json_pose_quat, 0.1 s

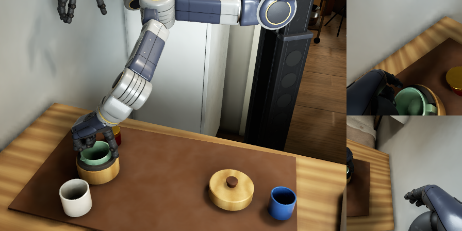R 555 10 310, 2 7 -100, 90 44 5, 96, tips 15 -12 123, 21 106 124, 4 106 125, -13 107 122, -28 104 102. L 590 332 80, 0 -1 -100, -88 48 -1, 62, tips 14 6 124, 15 -99 125, 7 -43 67, -10 -41 59, -22 -41 53. Camera 583 1025 676, -22 -78 -59, -96 27 0
{"right": {"position": [0.555, 0.010, 0.310], "rotation": [0.010, -0.528, -0.848, -0.035], "gripper": 0.096, "thumb": [0.015, -0.012, 0.123], "index": [0.021, 0.106, 0.124], "middle": [0.004, 0.106, 0.125], "ring": [-0.013, 0.107, 0.122], "little": [-0.028, 0.104, 0.102]}, "left": {"position": [0.590, 0.332, 0.080], "rotation": [0.002, 0.512, -0.859, 0.007], "gripper": 0.062, "thumb": [0.014, 0.006, 0.124], "index": [0.015, -0.099, 0.125], "middle": [0.007, -0.043, 0.067], "ring": [-0.010, -0.041, 0.059], "little": [-0.022, -0.041, 0.053]}}

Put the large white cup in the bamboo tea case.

{"right": {"rotation": [0.009, -0.528, -0.848, -0.036]}, "left": {"thumb": [0.015, 0.006, 0.124], "index": [0.015, -0.100, 0.125], "middle": [0.007, -0.043, 0.073], "ring": [-0.010, -0.040, 0.064], "little": [-0.021, -0.040, 0.055]}}
